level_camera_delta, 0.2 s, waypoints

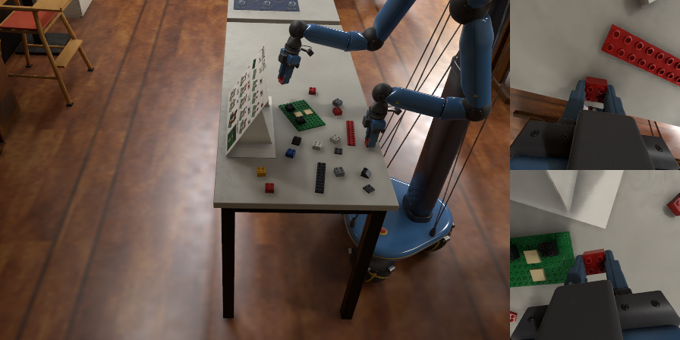R 164 1103 1800, -20 98 -10, -46 0 89, 31. L 502 1181 1481, 0 100 0, -12 0 99, 30. Base. Camera 1203, 2 67 74, 100 -4 0

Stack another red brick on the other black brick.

R517507462500505500469 L500500500500500500470 B500500500
